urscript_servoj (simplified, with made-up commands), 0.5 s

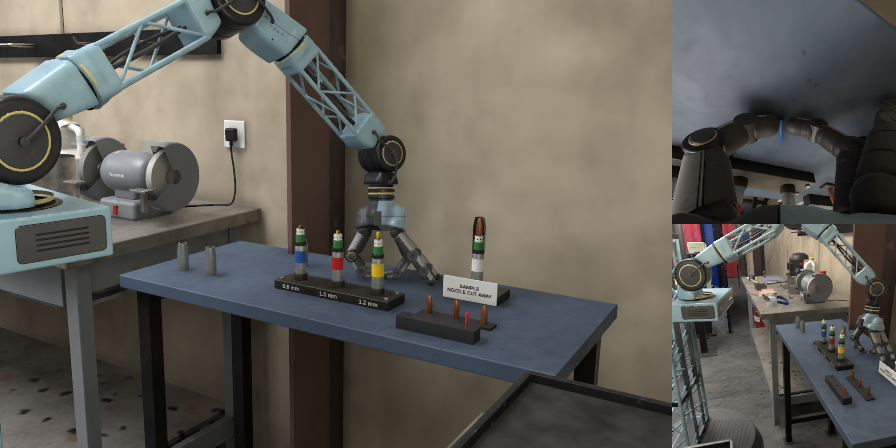R joints -4 57 -17 82 8 48 44, 798 -130 5, -12 -13 -98, 56 -82 4, 7, tips 0 -18 156, 30 119 162, 0 12 158, -30 113 167. Torso joints 560. Camera -339 -1161 449, 68 70 -20, 72 -69 0
servoj([-0.0627, 1.0029, -0.2930, 1.4320, 0.1385, 0.8429, 0.7641])
rq_move(244)
set_thumb([0.000, -0.018, 0.156])
set_index([0.030, 0.119, 0.162])
set_middle([0.000, 0.012, 0.158])
set_ring([-0.030, 0.113, 0.167])
set_torso([0.560])

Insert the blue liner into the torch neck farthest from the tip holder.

servoj([-0.0577, 1.0072, -0.2885, 1.4245, 0.1404, 0.8554, 0.7593])
rq_move(254)
set_thumb([0.000, -0.015, 0.156])
set_index([0.030, 0.108, 0.170])
set_middle([0.000, 0.009, 0.158])
set_ring([-0.030, 0.107, 0.171])
